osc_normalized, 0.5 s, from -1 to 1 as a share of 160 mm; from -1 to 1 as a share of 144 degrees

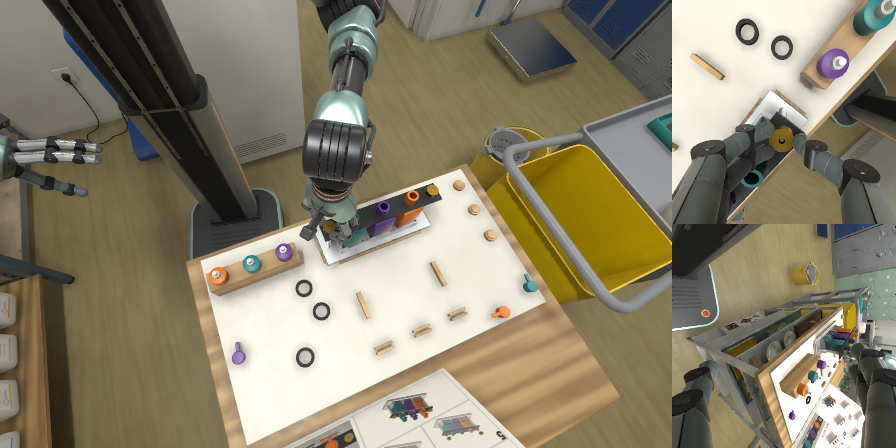R 188 -76 196, -3 76 -65, 1 65 76, 126, tips 0 -75 146, 12 74 147, -12 74 147. L 335 354 148, 0 0 -100, -66 -75 0, 17, tips 0 17 145, 12 -17 147, -12 -16 146. Base. Camera 552 303 692, -37 11 -92, 17 98 5

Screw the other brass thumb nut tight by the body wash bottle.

[0.000, 0.000, 0.000, 0.000, 0.000, 0.000, -1.00, 0.000, 0.000, 0.000, 0.000, 0.000, 0.000, 0.000, 0.000, 0.000, 0.000, 0.012, -0.002, 0.000, 0.000, -0.431, 0.97, 0.000, 0.000, 0.000, 0.000, 0.000, 0.000, 0.000, 0.000, 0.000, 0.000, 0.000, 0.000]
